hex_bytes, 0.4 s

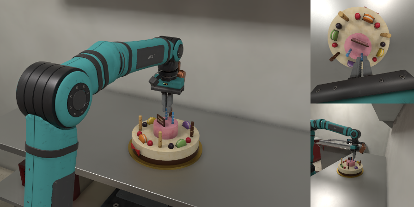R 49 538 1103, 0 100 0, -92 0 39, 7. Camera 1489, 0 43 91, 100 -1 0

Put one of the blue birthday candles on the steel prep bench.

8018067AF800800800F39
